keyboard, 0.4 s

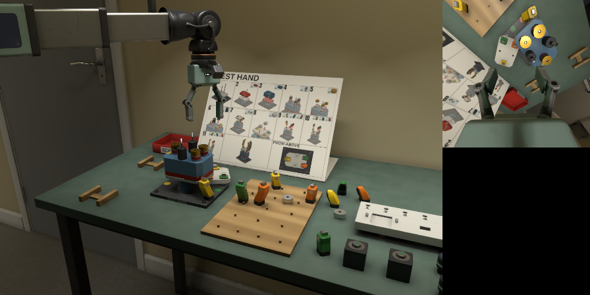R -50 261 949, -1 100 -9, -90 -5 -43, 73. Base. Camera 456, -1 35 94, 100 2 0

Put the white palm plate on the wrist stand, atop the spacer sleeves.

> d15 f70 w15 k1 e14 l1 z20
